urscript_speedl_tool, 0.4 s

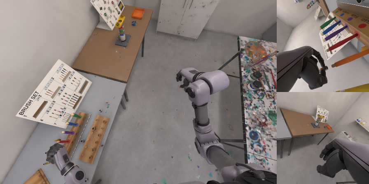R 237 565 288, -1 100 0, -24 0 97, 24, tips 15 27 124, 22 66 125, 5 66 125, -11 40 66, -27 38 60. L -505 708 -73, -99 -1 11, -11 21 -97, 1, tips 15 -34 109, 22 -55 110, 5 -45 63, -12 -43 56, -28 -40 51. Base. Head -14 68. Camera 1685, 0 93 38, 100 0 0

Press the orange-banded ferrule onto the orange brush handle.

speedl(in_tool([0.000, 0.000, 0.000, 0.00, 0.00, 0.00]), a=5) # right
rq_move(191) # right
set_thumb([0.000, 0.000, 0.000]) # right
set_index([0.000, 0.000, 0.000]) # right
set_middle([0.000, 0.000, 0.000]) # right
set_ring([0.000, 0.000, 0.000]) # right
set_little([0.000, 0.000, 0.000]) # right
speedl(in_tool([0.017, 0.006, -0.003, -0.03, -0.02, -0.02]), a=5) # left
rq_move(254) # left
set_thumb([0.000, 0.000, 0.000]) # left
set_index([0.000, 0.000, 0.000]) # left
set_middle([0.000, 0.000, 0.000]) # left
set_ring([0.000, 0.000, 0.000]) # left
set_little([0.000, 0.000, 0.000]) # left
set_base([0.000, 0.000, 0.000])
set_head([0.00, 0.00])
